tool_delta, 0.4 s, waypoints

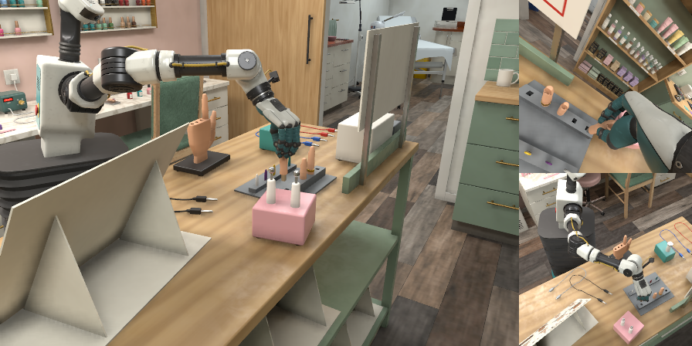R 67 366 1056, 0 100 0, 84 0 -55, 9, tips 15 34 124, 22 55 125, 4 60 126, -13 51 122, -28 53 109. Base. Camera 503, 0 38 93, 100 -1 0

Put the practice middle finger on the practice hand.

R517420450500500497491t502521492i498488495m501491496r500500500l500500500 B500500500
